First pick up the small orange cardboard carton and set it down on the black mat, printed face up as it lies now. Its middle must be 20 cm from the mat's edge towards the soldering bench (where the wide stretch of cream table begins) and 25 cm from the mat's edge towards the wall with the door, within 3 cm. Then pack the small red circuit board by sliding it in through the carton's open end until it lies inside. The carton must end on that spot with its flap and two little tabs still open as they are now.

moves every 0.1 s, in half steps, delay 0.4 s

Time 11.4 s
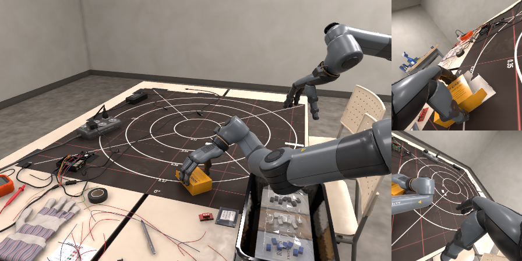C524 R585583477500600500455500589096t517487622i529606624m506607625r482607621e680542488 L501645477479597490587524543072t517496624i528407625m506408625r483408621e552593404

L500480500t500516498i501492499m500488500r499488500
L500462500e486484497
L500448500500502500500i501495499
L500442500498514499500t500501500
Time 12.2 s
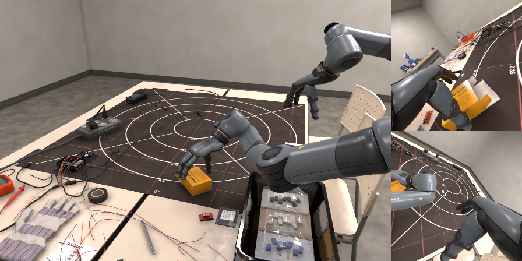C524 R585583477500600500455500589096t517487622i529606624m506607625r482607621e680541488 L501637477478597490587524542096t517513622i529395624m506393625r482393621e549591402

L501492494495582493500e458464402
L500496496492586494500e465456406
L500496496491590495500
L500496496490592497500
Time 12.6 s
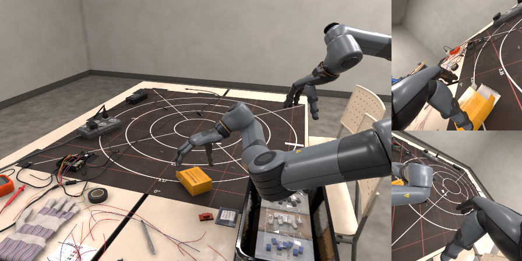C524 R585583477500600500455500589096t517487622i529606624m506607625r482607621e680542488 L501629476478597494597522507096t517513622i529395624m506393625r482393621e542588389

L503498495492592498500
L503498495491592500500e487432455
L502498496491590500500
L499496497493578501500
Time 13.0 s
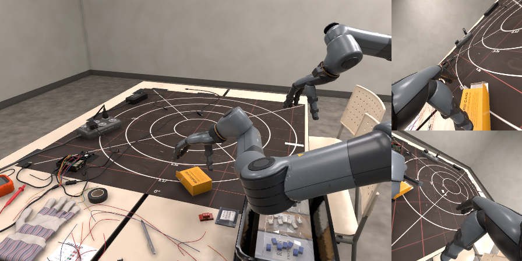C524 R585583477500600500455500589096t517487622i529606624m506607625r482607621e680542488 L502628475480598501582517446096t517513622i529396624m506393625r482393621e534579369

L497498496495566502500e493448510
L497498496496560503500
L500498496498562504500
L503500495496562503500
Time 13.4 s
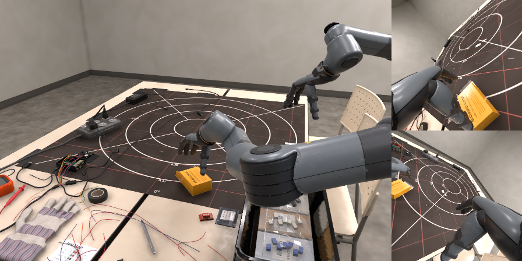C524 R585583477500600500455500589096t517487622i529606623m506607625r482607621e680541488 L503628473482598506528510405096t517513622i529396624m506393625r482393621e531566360

L502498496497568505500e501532530
L503500495496580507500
L504504493497582505500
L503502495499574506500
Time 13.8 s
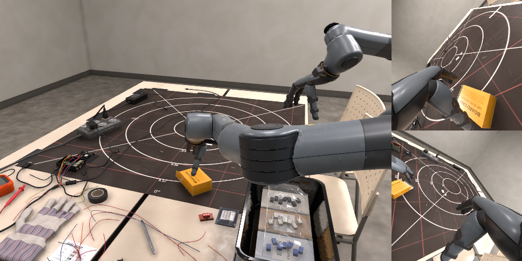C524 R585583477500600500455500589096t517487622i529606624m506607625r482607621e680541488 L502628472483598511480507402096t517513622i529396624m506393625r482393621e530558362

L502502496499560506500
L502500496498540504500
L501500498497524501500
L499500497497510501500
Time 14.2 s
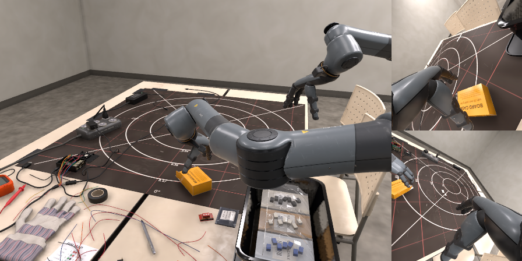C524 R585583477500600500455500589096t517487622i529606623m506607625r482607621e680541488 L503628472486597518431503428096t517513622i529396624m506393625r482393621e531565371

hold
L500500500
hold
hold
